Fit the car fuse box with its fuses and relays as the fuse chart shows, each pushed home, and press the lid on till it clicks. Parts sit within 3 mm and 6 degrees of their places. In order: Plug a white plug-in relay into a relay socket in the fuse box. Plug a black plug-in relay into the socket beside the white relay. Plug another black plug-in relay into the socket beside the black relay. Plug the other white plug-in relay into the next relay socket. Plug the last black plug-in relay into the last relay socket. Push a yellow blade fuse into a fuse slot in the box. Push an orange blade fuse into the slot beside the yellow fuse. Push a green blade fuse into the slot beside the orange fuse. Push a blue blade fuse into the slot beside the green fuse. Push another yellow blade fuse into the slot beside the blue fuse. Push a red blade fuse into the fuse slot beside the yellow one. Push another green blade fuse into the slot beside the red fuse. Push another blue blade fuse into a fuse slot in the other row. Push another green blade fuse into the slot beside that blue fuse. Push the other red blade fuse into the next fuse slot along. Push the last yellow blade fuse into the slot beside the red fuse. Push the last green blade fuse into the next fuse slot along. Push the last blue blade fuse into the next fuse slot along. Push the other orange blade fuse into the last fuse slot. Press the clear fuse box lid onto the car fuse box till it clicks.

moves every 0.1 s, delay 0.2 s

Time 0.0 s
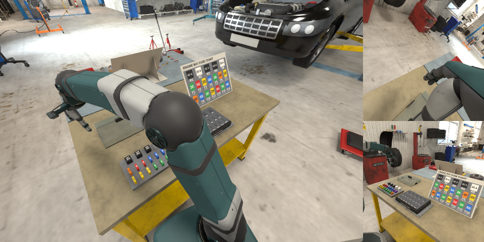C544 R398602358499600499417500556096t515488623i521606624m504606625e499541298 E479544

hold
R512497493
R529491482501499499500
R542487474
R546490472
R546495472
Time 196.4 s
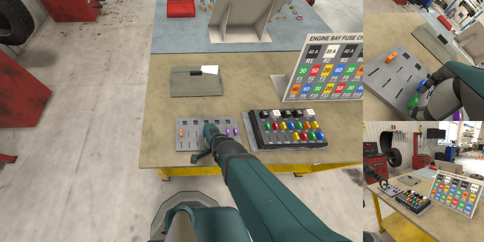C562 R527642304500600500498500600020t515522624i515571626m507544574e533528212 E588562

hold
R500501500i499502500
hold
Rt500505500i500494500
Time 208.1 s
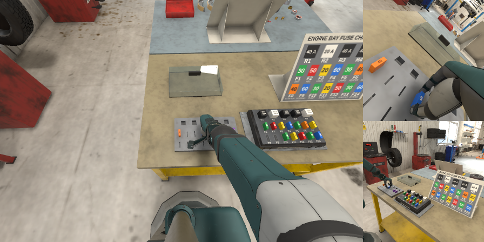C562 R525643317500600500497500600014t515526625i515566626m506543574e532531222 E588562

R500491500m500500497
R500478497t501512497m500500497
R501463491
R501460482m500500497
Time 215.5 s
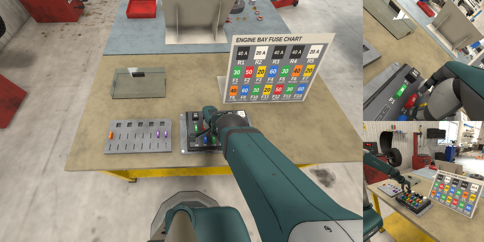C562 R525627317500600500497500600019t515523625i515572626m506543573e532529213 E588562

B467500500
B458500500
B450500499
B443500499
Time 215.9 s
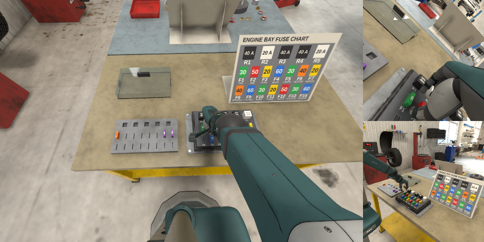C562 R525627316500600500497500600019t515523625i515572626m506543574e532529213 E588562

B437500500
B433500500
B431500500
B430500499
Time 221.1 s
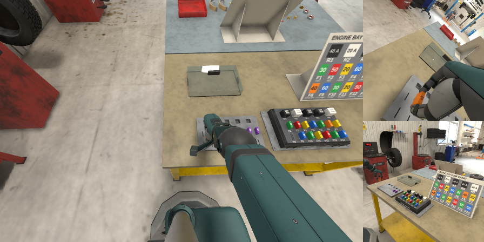C562 R526624306500600500497500600013t515527624i515566625m506545563e535527202 E588562

B549500500
B556500501
B562500501
B567500500
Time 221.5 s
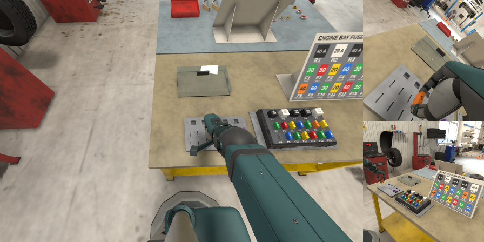C562 R526624306500600500497500600013t515527624i515566625m506545563e536527202 E588562

B569500500
B569500500
B568500501
B565500501
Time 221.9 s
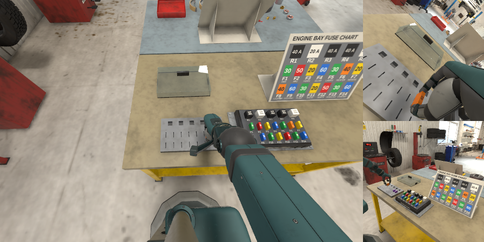C562 R526624306500600500497500600013t515527624i515566625m506545563e537527202 E588562

B561500500
B555500500
B548500500
B539500500
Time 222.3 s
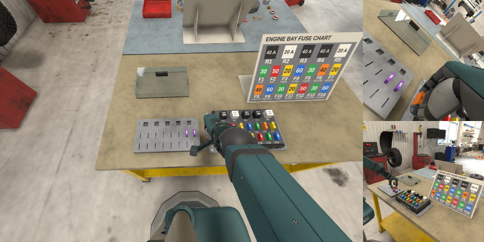C562 R526624306500600500497500600013t515527624i515566625m506545563e533527202 E588562

B528500500
B518500500
hold
hold
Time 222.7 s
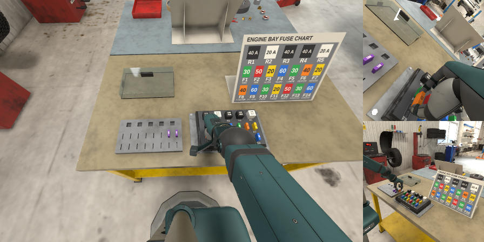C562 R526624306500600500497500600013t515527624i515566625m506545563e533527202 E588562

hold
hold
hold
R501508499t502516496i503484496
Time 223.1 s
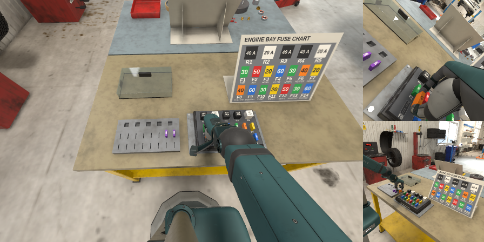C562 R526624306500600500497500600013t515527624i515566625m506545563e533527202 E588562

R502516499t502517495i503483495
R502518499m500501499
R501515499
R500508499
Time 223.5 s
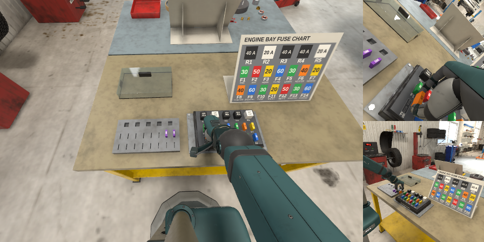C562 R526629306500600500497500600012t515528624i516566625m506545563e533527204 E588562

R500503500
hold
hold
hold
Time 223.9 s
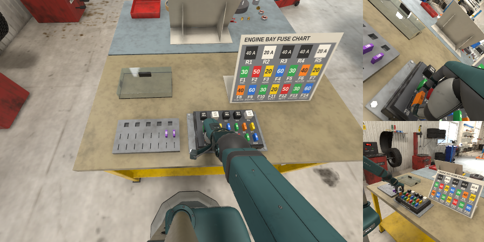C562 R526632306500600500497500600013t515528624i516566625m506545562e533528206 E588562

R500502501
R500505501
R500507500
R500505499
hold
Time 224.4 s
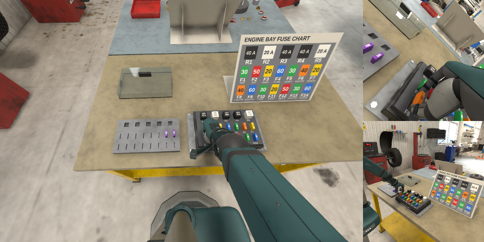C562 R526633306500600500497500600013t515528624i515566625m506545562e533528207 E588562

hold
hold
R500506500t502519494i503481494
R500511500t502521494i503480494
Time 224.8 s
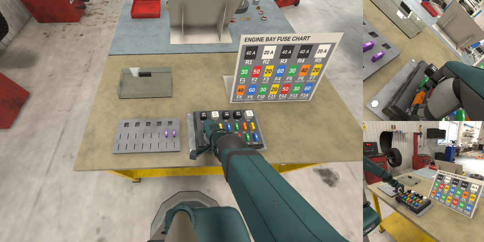C562 R526634306500600500497500600013t515528624i515566625m506545562e533528208 E588562

R501511500500500500500i503480493
R501511500
hold
Rt502522493i502481494
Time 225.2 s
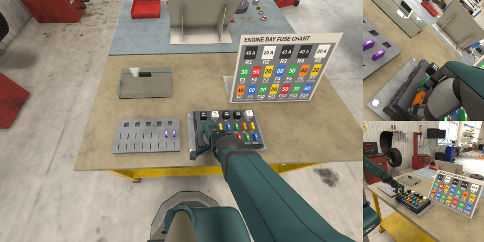C562 R527636307500600501497499600013t515527624i516565625m506545562e533528210 E588562

hold
hold
R500505499t501511497i502490497
R500503498t501500500i501500500
R501501498t500498500i501502500
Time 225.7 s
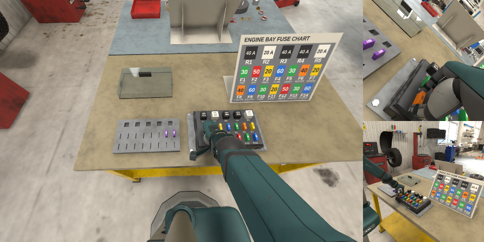C562 R526636307500600501497499600013t515527624i515566625m506545562e533528209 E588562

R500497499t500496500i500503500
R500483499t500496500i500502500
R500468500
R500469500
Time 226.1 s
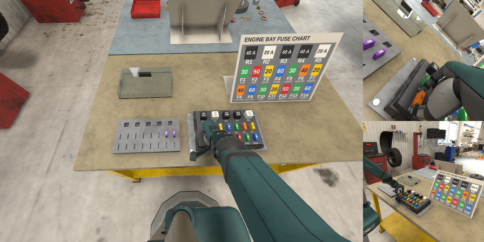C562 R526633306500600500497500600018t515524624i515570625m506545562e533528206 E588562

R500480502m500499505
R500491502i500501500m500499506
Rm500500506
Rm500500506
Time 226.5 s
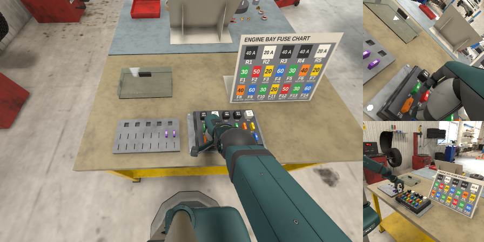C562 R527624306500600500497500600019t515523624i515570625m506544567e533527201 E588562

Rm500500502
Rm500500502
Rm500500502 B494500500
B482500500
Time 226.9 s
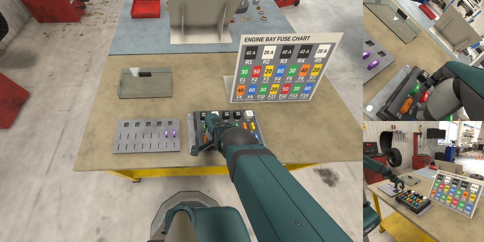C562 R526624306500600500497500600020t515523624i516571625m506544571e533527201 E588562

Rm500500502 B469500500
B458500500
Rm500500501 B449500500
Rm500499501 B441500500
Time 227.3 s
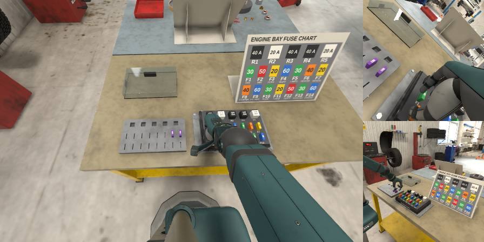C562 R526624306500600500497500600020t515523624i516571625m506544573e535527201 E588562

B436500500
B434500500
B435500500
B438500501
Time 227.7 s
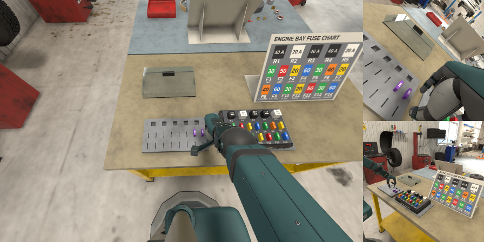C562 R527624306500600500497500600019t515523624i516571625m506543574e537527201 E588562

B444500501
B452500500
B463500500
B475500500
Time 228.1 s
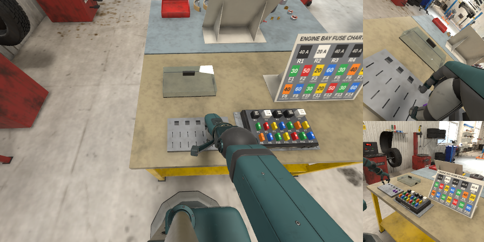C562 R527624306500600500497500600019t515523624i516571625m506543574e534527201 E588562

B487500500
hold
hold
B500500500
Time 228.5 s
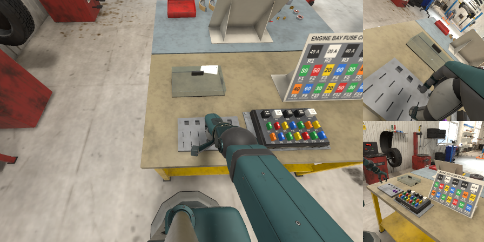C562 R527624306500600500497500600019t515523624i516571625m506543574e533527201 E588562

Rt500498501i500503501m500500502
R500500500t499489502i501513502m499501514
Rt500477501i501523501m498517537
Rt500473499i503525499m497548547
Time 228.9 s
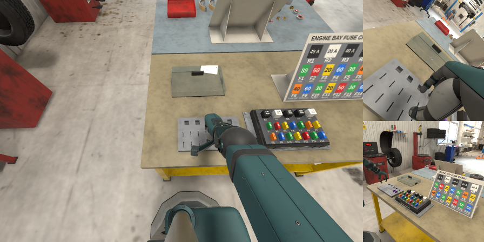C562 R527624306500600500497500600025t515519625i516575627m506543578e533527201 E588562

Rt500476497i504521497m498559534
Ri504513497m500540513
Rt500493498m501521500
Rm501509499
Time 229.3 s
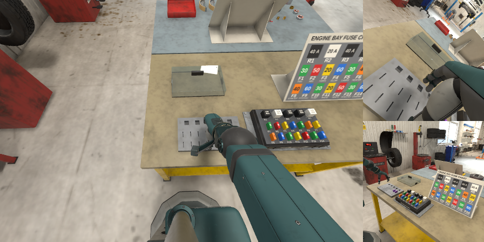C562 R527624306500600500497500600095t515490624i520603625m504597626e533527201 E588562

Rm500506500
R499500510t500516501i500484501m500487500
R498499529501500500500t500517502m500487501
R498500545502500500500t500515501i500486501m500488500
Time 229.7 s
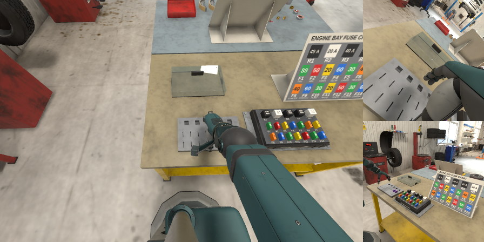C562 R526624308500600500497500600095t515491624i521602625m504602625e533527203 E588562

R498500550t500512500i500488500m500488500
R498500549502500500500t500512500i500487500m500488500
R498500548503500500500t500511500i500489500m500488500
R498500548503500500500t500504500i501495500m500495500
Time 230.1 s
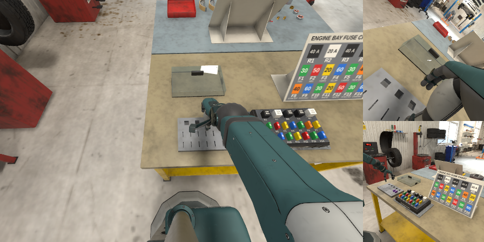C562 R526624330500600502497498600054t515512625i521580625m504583625e533530220 E588562

R499500548503500500500t500503500i501497500m500495500
R499501548503500500500t500498500i500499500m500499500
R498501548503500500500t500504499i500496499m500498499
R498501548503500500500t500502500i499500500m500498500
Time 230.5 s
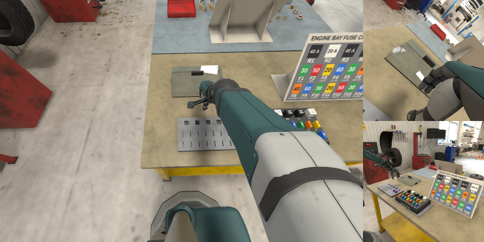C562 R525624351500600505497495600046t515515625i521576625m504578625e532537236 E588562

R498502548503500500500t500507500i500496500m500497500
R499502548503500500500t500499500i500501500m500501500
R498502548503500500500t500499500i500501500m499500500
R498503548503500500500
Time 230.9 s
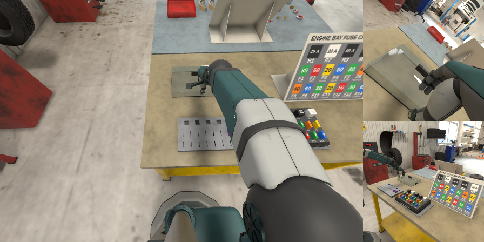C562 R524625371500600507496493600041t515519624i521574625m504576625e532548252 E588562

R498503548503500500500m500499500
R499503545503500500500
R499503540503500500500
R499503536503500501500
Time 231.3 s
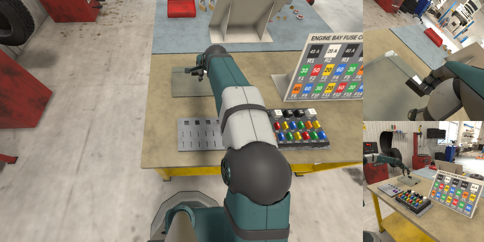C562 R523626391500599510496490599042t515518624i521575625m504576625e531566267 E588562

R499503526
R500502512502500500500
hold
hold
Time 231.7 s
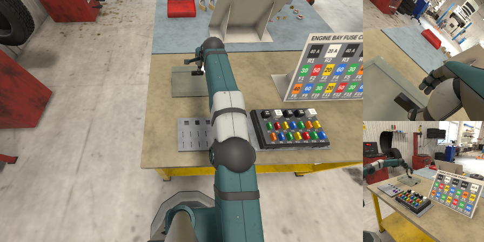C562 R523627399500599512497488599042t515518624i521575625m504576625e531585276 E588562

hold
R498506501t500505500i500496500m500495500
R497512501
R498518500t500505500i500496500
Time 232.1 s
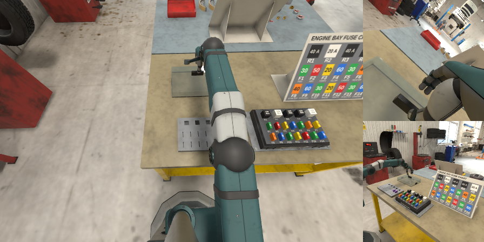C562 R523628400500599513497487599041t515519624i521575625m504575625e531584276 E588562

R499519500500500500500t501500500i501500500m500501500
R500515500t500505499i500497500m500499500
R500511500t500502500m500497500
R500505499t500507499i500496500m500497500
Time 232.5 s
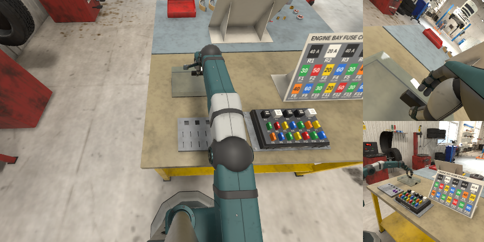C562 R522636400500599513496487599031t515524624i521570625m504571625e531585276 E588562

Rt500500501i500499500
Rt500506499i500496499m500498499
R500500500t500498500i500501500m500500501
Rt500504500i500496500m500496500
hold
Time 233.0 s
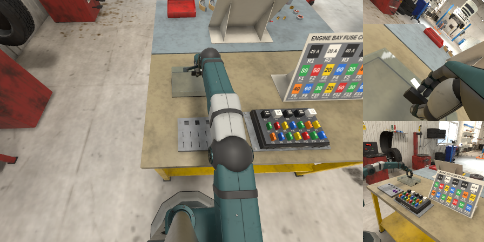C562 R522637400500599513496487599023t515529624i521566625m504568625e530585276 E588562

Rm500495500
Rt500504500i500496500m500495500
Ri500496500m500495500
Rt500504500i500496500m500495500
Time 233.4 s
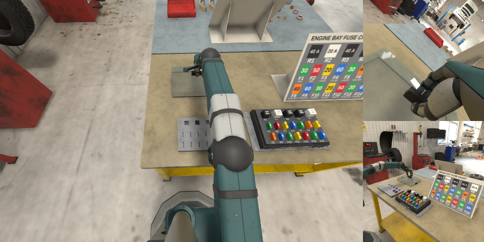C562 R522637400500599513496487599015t516532624i521562625m504562625e530585276 E588562

Rt500499500i500496500m500495500
Ri500496500m500495500
Rt500501500i500499500m500500499
Rt500509498i500497499m500498499
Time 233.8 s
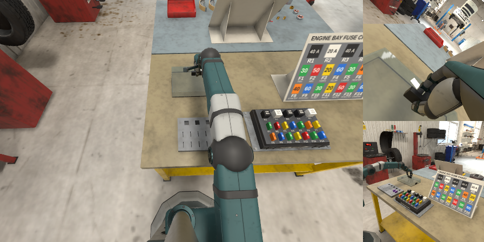C562 R522637400500599513496487599011t515531624i521558625m504557625e530585276 E588562

Rt501517495i499492497m500496498
Rt502521492i499489495m500493497
Rt502519493
R500498500t502519493i500488495m500492496
R500497499
R500493496498500500500
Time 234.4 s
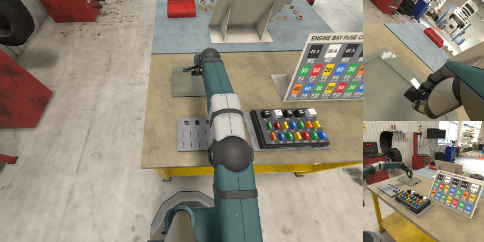C562 R522637400500599513496487599007t515535624i521557624m504557625e530585276 E588562

R501489492496500500500
R501483489494500500500
R501476487494500500500
R500469491496500500500
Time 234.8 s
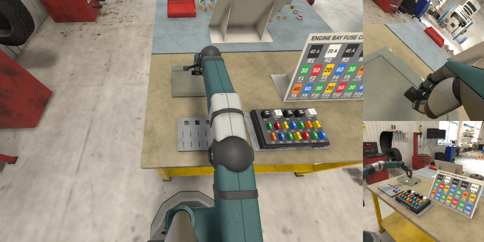C562 R523633397500600508496492600006t516535624i522556624m503556624e531583276 E588562

R500465496498500500500
R500477499
R500492499i499490496m501494498
hold
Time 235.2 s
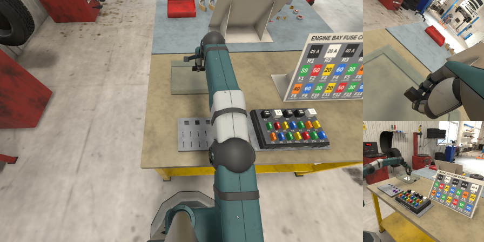C562 R523621395500600504497496600006t516535624i522556624m503556624e531586276 E588562

hold
hold
hold
hold
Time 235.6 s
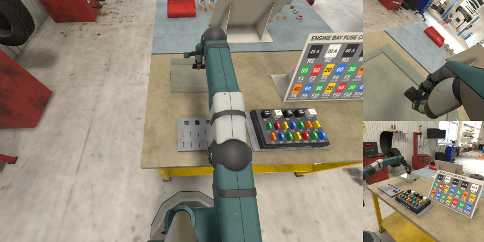C562 R523621395500600504497496600007t516535624i522556624m504556625e530586277 E588562

R500499498
hold
hold
hold
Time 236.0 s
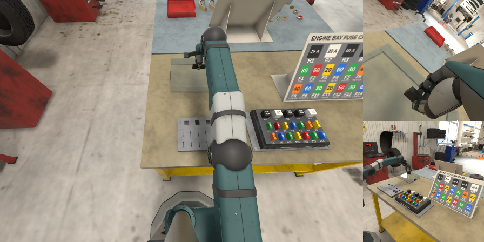C562 R523621394500600504497496600007t516535624i522556624m504556625e530584276 E588562

R500494499499500500500e500523507
R500493498e500525509
Re500514505
hold
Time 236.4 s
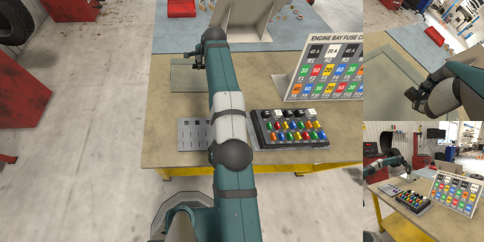C562 R522620394500600503497497600006t516535624i522556624m504556625e530591278 E588562

hold
hold
B501500500
R501498499 B507500500
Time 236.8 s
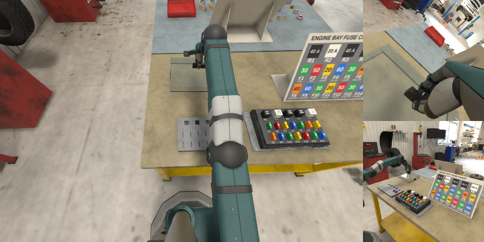C562 R522620394500600503497497600006t516535624i522556624m504556625e530591278 E588562

B516500500
B527500500
B537500500
R500499499 B545500500
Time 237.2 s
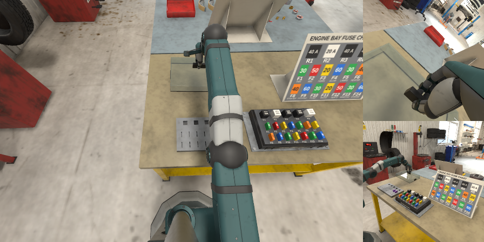C562 R523619394500600503497497600006t516535624i522556624m504556625e533591278 E588562

B553500499
B559500499
B565500499
B568500500
